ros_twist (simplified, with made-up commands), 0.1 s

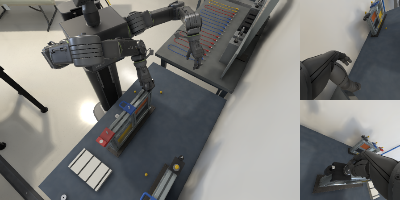R 338 105 272, 1 0 -100, 98 -20 1, 0, tips 23 58 92, 18 62 107, 2 57 108, -8 34 56, -18 33 49. L 398 355 342, 0 0 -100, -98 18 0, 62, tips 13 -2 104, 20 -76 105, 5 -77 105, -8 -33 56, -18 -33 50. Base. Camera 747 -192 965, -40 32 -86, 59 81 2

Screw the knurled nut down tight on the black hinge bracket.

right_twist: {linear: {x: 0.000, y: 0.000, z: 0.000}, angular: {x: 0.00, y: 0.00, z: 0.00}}
right_gripper: {position: 0.000}
right_thumb: {thumb_x: -0.002, thumb_y: -0.027, thumb_z: 0.019}
right_index: {index_x: 0.013, index_y: 0.052, index_z: 0.011}
right_middle: {middle_x: -0.007, middle_y: 0.075, middle_z: 0.024}
right_ring: {ring_x: 0.000, ring_y: 0.000, ring_z: 0.000}
right_little: {little_x: 0.000, little_y: 0.000, little_z: 0.000}
left_twist: {linear: {x: 0.000, y: 0.000, z: 0.000}, angular: {x: 0.00, y: 0.00, z: 0.00}}
left_gripper: {position: 0.062}
left_thumb: {thumb_x: 0.000, thumb_y: 0.000, thumb_z: 0.000}
left_index: {index_x: 0.000, index_y: 0.000, index_z: 0.000}
left_middle: {middle_x: 0.000, middle_y: 0.000, middle_z: 0.000}
left_ring: {ring_x: 0.000, ring_y: 0.000, ring_z: 0.000}
left_little: {little_x: 0.000, little_y: 0.000, little_z: 0.000}
cmd_vel: {linear: {x: 0.000, y: 0.000}, angular: {z: 0.00}}
